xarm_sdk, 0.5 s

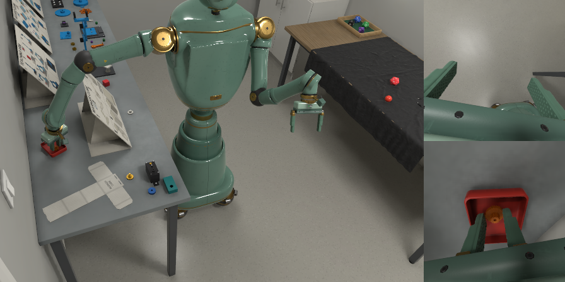R 49 -755 25, -19 -15 -97, 60 -80 0, 27. L 504 272 263, 46 -12 -88, -25 -97 0, 110. Base. Camera 1377 -618 1280, -64 32 -70, 37 92 9
right.set_servo_cartesian([48.8, -754.7, 24.6, 179.8, 14.0, 36.8])
right.set_gripper_position(207)
left.set_servo_cartesian([503.7, 272.2, 263.2, -179.9, -28.1, -14.7])
left.set_gripper_position(850)
base.move(0.0, 0.0, 0.0)

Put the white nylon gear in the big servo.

right.set_servo_cartesian([51.4, -756.5, 87.8, 179.9, 14.0, 36.8])
left.set_servo_cartesian([503.9, 272.3, 262.9, -179.9, -28.1, -14.6])
base.move(-0.1, -0.1, 0.0)
